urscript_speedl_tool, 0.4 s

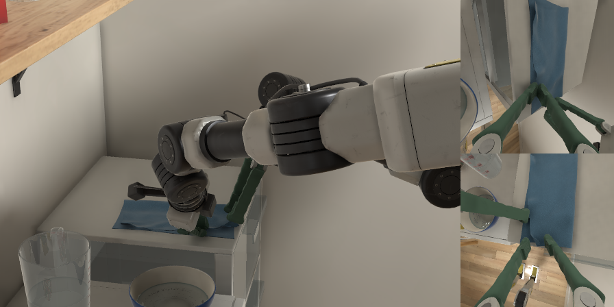R 15 669 1345, -36 92 -15, -12 12 99, 32. L -55 685 1308, 9 74 67, 28 -66 70, 0. Camera 1582, 0 38 93, 100 -1 0

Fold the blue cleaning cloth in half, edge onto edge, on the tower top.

speedl(in_tool([-0.002, -0.001, 0.003, 0.00, 0.00, 0.00]), a=5) # right
rq_move(190) # right
speedl(in_tool([0.000, 0.002, 0.000, 0.00, 0.00, 0.00]), a=5) # left
rq_move(255) # left
